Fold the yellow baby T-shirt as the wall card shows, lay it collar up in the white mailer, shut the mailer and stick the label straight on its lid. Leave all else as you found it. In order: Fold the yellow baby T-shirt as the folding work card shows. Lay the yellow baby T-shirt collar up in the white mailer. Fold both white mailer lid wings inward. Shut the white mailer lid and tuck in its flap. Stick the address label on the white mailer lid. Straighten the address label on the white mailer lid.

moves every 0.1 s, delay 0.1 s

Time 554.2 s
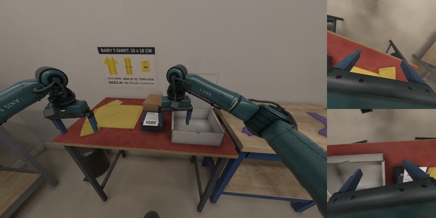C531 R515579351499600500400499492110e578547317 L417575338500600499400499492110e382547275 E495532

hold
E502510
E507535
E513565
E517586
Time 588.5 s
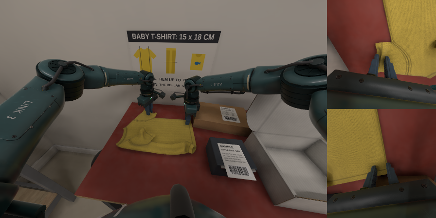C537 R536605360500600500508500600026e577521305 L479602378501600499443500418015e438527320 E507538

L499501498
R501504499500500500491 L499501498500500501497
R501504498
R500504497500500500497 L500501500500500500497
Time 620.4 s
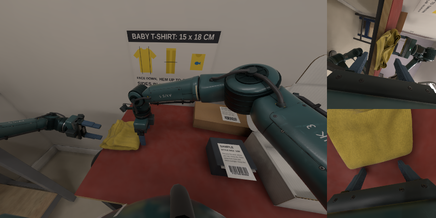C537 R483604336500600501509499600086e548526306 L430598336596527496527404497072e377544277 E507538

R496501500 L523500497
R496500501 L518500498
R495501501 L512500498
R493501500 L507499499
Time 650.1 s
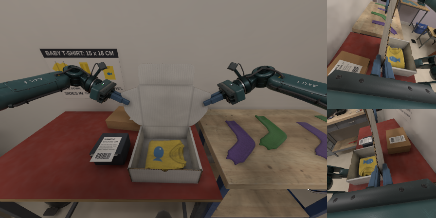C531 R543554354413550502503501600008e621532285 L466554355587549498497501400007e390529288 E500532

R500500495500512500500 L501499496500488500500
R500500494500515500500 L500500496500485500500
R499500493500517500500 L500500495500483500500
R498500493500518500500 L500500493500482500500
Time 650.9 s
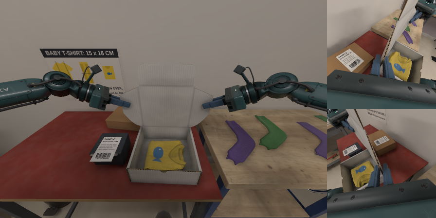C531 R542554350423550540547501588009e631529268 L467554350580549536540501409009e379525272 E500532

R496501495500518500500 L505500494499482500500e502477489
R495501495499517500500 L505499494499482500500e506472491
R495501495499516500500 L505500495500484500500e509472494
R496500496500514500500 L505500495500486501500e509478498
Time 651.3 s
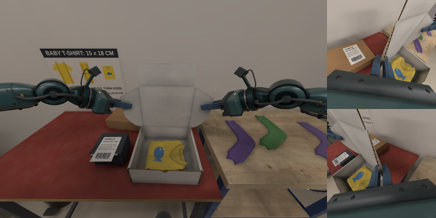C531 R540554347436550558568501573007e631524264 L469554347567549556563501423008e380515267 E500532

R496500497500514500500e497497506 L505501496499486501500
R495501498499516500500 L505501498499484500500
R495501497500519500500 L505500498500482500500
R494500498500520499500 L506499498501481500500
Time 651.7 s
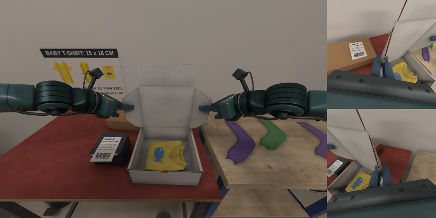C531 R538555346450550571582502557007e630522266 L472554345554550568579501438008e382510267 E500532

R493500499500519500500 L507499499501481500500
R493500499500519500500 L507499499500481500500
R493500499500519500500e474479528 L507499499500481500500
R493500499500517500500e472479526 L506499499500483500500
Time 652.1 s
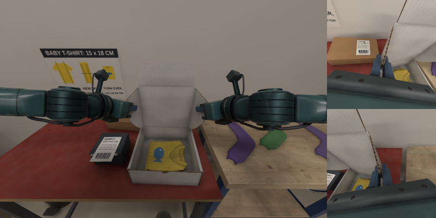C531 R536554345472550582595502531007e623516276 L475554344533549581592501462007e389507276 E500532

R495500500500515499500e474483523 L506499499500485500500
R496500500500511499500e478488518 L505499500500488501500
R497500500500508500500e484491512 L503500501500492501500
hold
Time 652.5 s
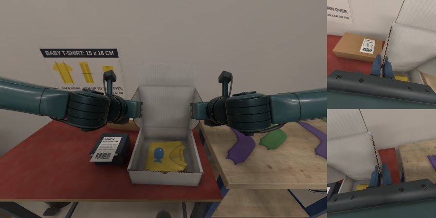C531 R533554344490550586599501511007e613509285 L478554343515549586599501483007e399501283 E500532

hold
L500500500500499500500
hold
hold
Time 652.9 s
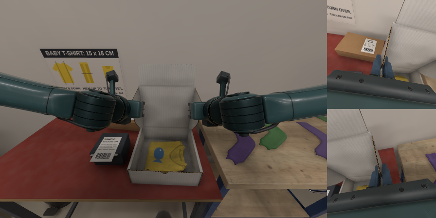C531 R533554344493550586600502508007e611508286 L478554343512549586599501486007e401501285 E500532

R497501498500500499507 L505500500500503500507
R495502496500500500515 L510500499500506500515
R492501496 L511500498500505500500
R489500497500500500508 L511500497500502500508
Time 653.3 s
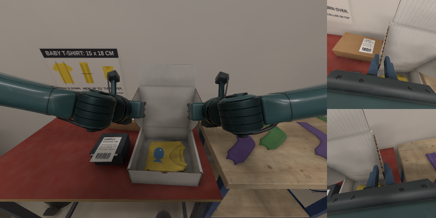C531 R532555343493550586600501508020e610507287 L480554343515549586598501482021e401501285 E500532

R488500498 L513500496500500500500
R487500499 L513500497
R488500500500499500500 L512499498
R490500501 L510499500
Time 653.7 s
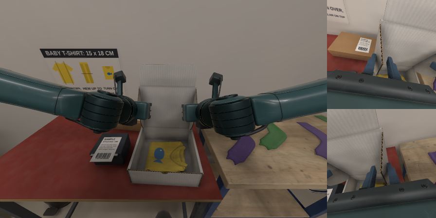C531 R527555342493550586600501507029e604506290 L485554342516549586598501481030e405500288 E500532

R493499501 L508500501
R496499501500499500504 L505500501500501500504
R498500501
R499500500500500500506 L500500500500500500504
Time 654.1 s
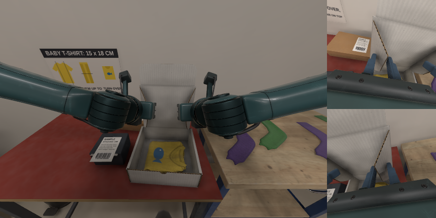C531 R525555343493550586600501508029e602505292 L488554342516549586598501481032e408499289 E500532

R501500498 L498500499
R504500496499499500504 L496500497500501500504
R507500496 L493500497
R509499498500500500500 L492500498
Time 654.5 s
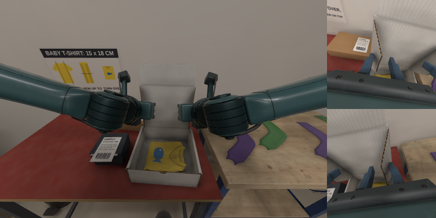C531 R525555342493550586600501508040e603505291 L487554342516549586598501481040e407500289 E500532

R508499499e507499493 L493500499e494499494
R506500500 L494500499
R503500500
R501500500500500500505 L499500500500500500505
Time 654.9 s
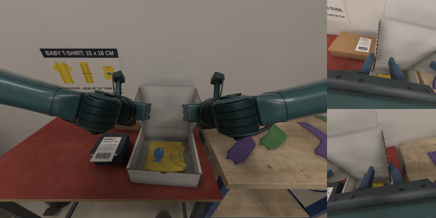C531 R529554341493550586600501508040e606506289 L484554341517549586598501480041e404500286 E500532

hold
L500500500500500500496
R500500500500500500497
hold
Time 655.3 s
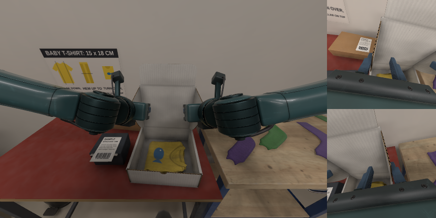C531 R529554341493550586600501508045e607506288 L484554341517549586598501480045e404500286 E500532

hold
hold
R500500500500500500540 L501500500500500500540
R500500500500500500540 L501500500500500500540
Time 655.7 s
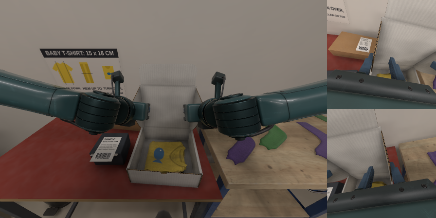C531 R529554341493550586600501508043e607506288 L484554341517549586598501480042e404500286 E500532

R500500500500500500540 L500500500500500500540
R500500500500500500538 L500500500500500500539
L500500500
hold
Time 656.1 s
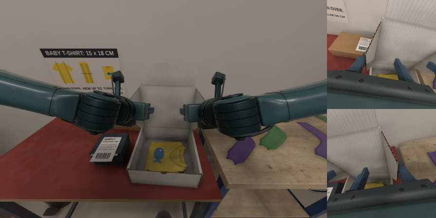C531 R529554341492550586600501508076e607506288 L484554341517549586598501480076e404500286 E500532

hold
hold
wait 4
R500500501 L500500501
R500500503 L500500503 B498500500
